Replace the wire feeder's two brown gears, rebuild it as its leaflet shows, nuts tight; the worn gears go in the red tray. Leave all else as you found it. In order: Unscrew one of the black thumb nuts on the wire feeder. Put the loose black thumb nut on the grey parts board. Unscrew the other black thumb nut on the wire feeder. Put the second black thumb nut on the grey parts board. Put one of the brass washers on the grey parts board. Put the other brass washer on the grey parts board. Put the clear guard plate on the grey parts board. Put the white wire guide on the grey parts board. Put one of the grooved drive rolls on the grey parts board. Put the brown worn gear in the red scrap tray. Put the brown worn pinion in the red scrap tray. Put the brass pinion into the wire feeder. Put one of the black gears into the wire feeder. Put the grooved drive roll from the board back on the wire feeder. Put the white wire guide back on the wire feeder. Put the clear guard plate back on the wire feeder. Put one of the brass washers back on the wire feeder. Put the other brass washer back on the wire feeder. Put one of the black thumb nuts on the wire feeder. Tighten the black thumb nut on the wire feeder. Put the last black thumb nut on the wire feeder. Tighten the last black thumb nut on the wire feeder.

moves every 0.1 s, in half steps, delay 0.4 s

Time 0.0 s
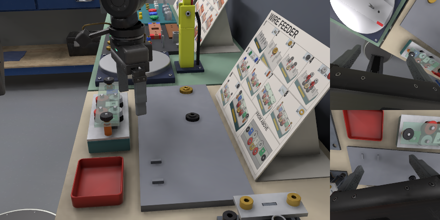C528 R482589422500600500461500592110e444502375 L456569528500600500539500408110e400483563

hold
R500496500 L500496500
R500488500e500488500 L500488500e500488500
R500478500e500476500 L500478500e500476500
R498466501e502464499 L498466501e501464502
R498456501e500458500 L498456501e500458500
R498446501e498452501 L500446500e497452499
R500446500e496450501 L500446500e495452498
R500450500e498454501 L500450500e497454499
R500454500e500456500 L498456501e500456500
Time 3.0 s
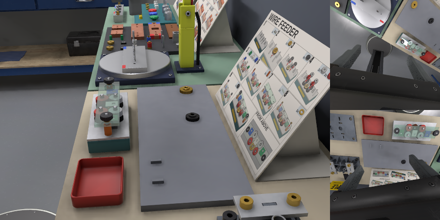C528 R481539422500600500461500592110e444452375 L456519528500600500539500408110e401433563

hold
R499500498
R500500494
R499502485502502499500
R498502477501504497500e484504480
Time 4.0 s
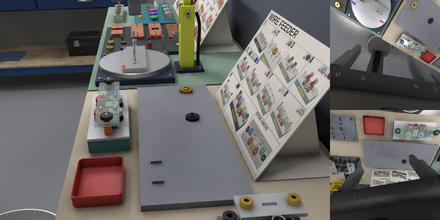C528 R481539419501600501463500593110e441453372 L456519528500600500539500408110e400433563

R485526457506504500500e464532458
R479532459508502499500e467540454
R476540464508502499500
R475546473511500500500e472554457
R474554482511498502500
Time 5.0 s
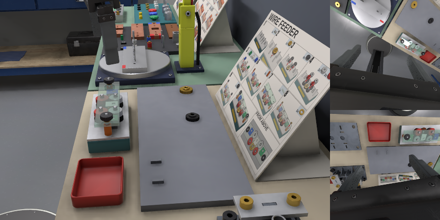C528 R473555401502599515467487593110e426474350 L456519528500600500539500408110e400433563

R476564551513476502500e522582496
R477558559513472500500
R479552565511468500500
R478548569508464499500
R482538570508462497500e552562528 Le500502500
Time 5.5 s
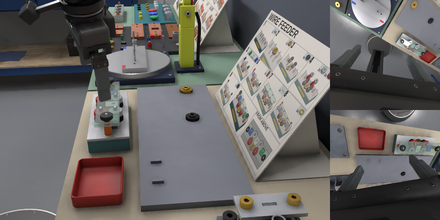C528 R466572407497596526454475585110e428495346 L456519528500600500539500408110e400433563

R484532567504462494500 L500500500
R486528567504456492500e565530540
R486524562501456491500e567518546
R492516550497460491500e560504544
R493512541494460489500e559498547
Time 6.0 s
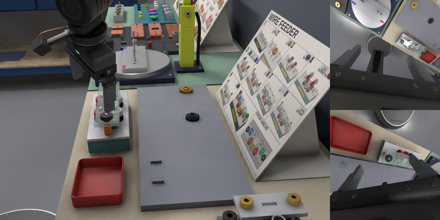C528 R461584423489594532433469567110e439510351 L456519528500600500539500408110e400433563

R498508530493460487500e555488546
R501506521492462488500e550482546
R503502514492464488500e545476543
R507498508489468487500e541468543 Le501498502
R510496503489470487500e536466540 Le501500504
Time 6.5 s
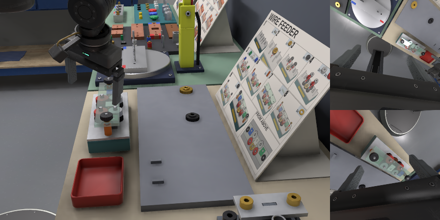C528 R459589437486596526410477536110e455512363 L456519528500600500539500408110e400433563

R512494498487472488500e532464537
R514494493488476489500e525464536
R516492490488480489500e521464531
R513492489490482491500e515468524
R511492490490484491500
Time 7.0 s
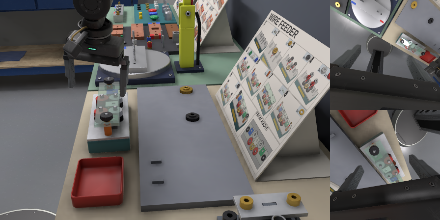C528 R461589440491599513401489509110e465504373 L456519528500600500539500408110e401433563

R511492490491488493500e510476517
R510494492494492494500
R506496494495494498500
R502498495497496499500e502490506
hold
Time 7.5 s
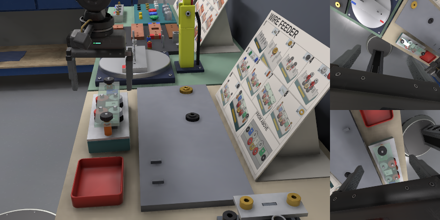C528 R464588437498600503400498493110e469497379 L456519528500600500539500408110e401433563

R500498500
hold
hold
R500504500500500500493
R498512501500500500475
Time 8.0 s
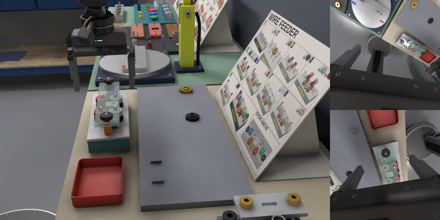C528 R465587436500600500401500489110e469494380 L456519528500600500539500408110e401433564

R498522501
R498528501500498500464
R498534501
R497536499500498500477
R497538499
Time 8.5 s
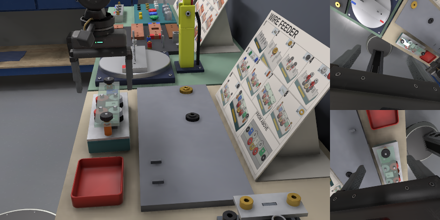C528 R465589436500600500401500489086e470496381 L456519528500600500539500408110e401433564

R497540499500500500494
R498544501
R501546502
R501536502
R500524500
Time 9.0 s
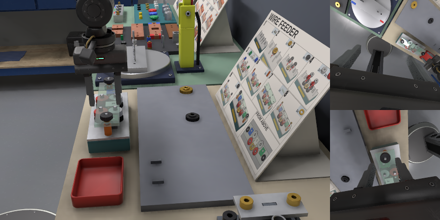C528 R465599436500600500401500488044e471502382 L456519528500600500539500408110e401433564

hold
R498504501500500500503
R498500501
hold
R500498500500500500496
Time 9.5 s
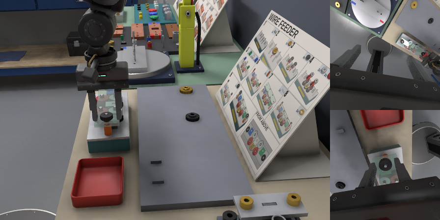C528 R465607436500600500401500488044e472507383 L456519528500600500539500408110e401433564

hold
hold
hold
hold
hold
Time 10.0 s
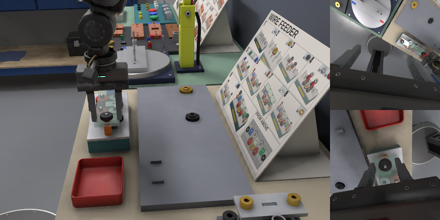C528 R465607436500600500401500488042e472507384 L456519528500600500539500408110e401433564

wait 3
R500500500500500500497
hold
R500500500500500500504
hold
R497500499
hold
hold
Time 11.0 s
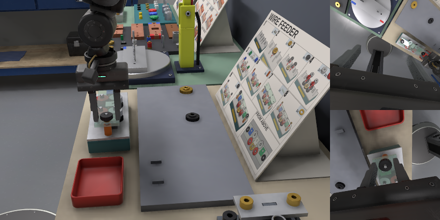C528 R465607436500600500401499488036e472507383 L456519528500600500539500408110e401433564

R500498500
hold
hold
R500500500500500500497
hold
R500500500500500500497
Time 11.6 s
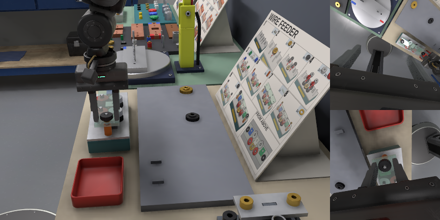C528 R465607436500600500401500488036e472507383 L456519528500600500539500408110e401433564

hold
R500500500500500500497
hold
R500500500500500500497
hold
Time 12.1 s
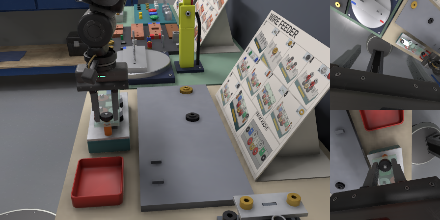C528 R465607436500600500401500488031e472507383 L456519528500600500539500408110e401433564

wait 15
R500500500500494500500
R500500500500482500500
R500500500500472500500
R500500500500468500500
R501500502500466500500
R501500502500466500500
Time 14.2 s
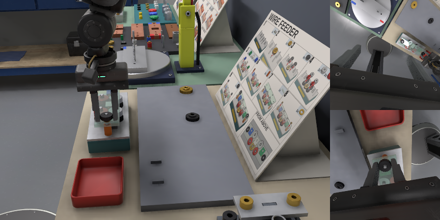C528 R465607435499600500401499483029e472508383 L456519528500600500539500408110e401433564

R500500500500468500497
R500500500501468497500
R500500500502466499500
R500500500500466500500
R500498500500468500497
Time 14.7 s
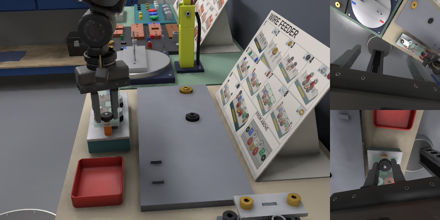C528 R465607436499600500410499456029e472508383 L456519528500600500539500408110e401433564

R500498500500468500500
R500498500500466500500
R500498500499466498500
R500498500499468498500
R500498500500468500500
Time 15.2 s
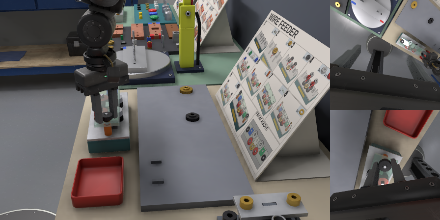C528 R465607436500600500427500432029e471508383 L456519528500600500539500408110e401433564

R500500500500468500500
R500500500500468500500
R500500500500474500500
R500500500500486500500
hold
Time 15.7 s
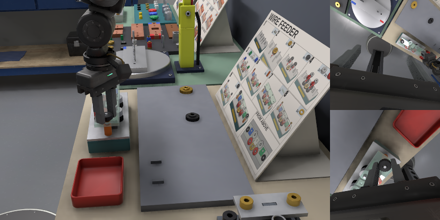C528 R464607436500600500450500413029e471509382 L456519528500600500539500408110e401433564

hold
R500500500500496500500
R500500500500472500500
R500498500500442500500
R500498500500424500500
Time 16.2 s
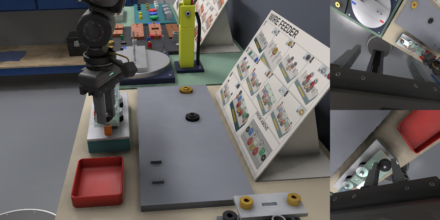C528 R464607436500600500461500408029e471509382 L456519528500600500539500408110e401433564

R500498500500420500500
R500498500500422500500
R500498500500420500500
R500498500500420500500
R500498500500420500500
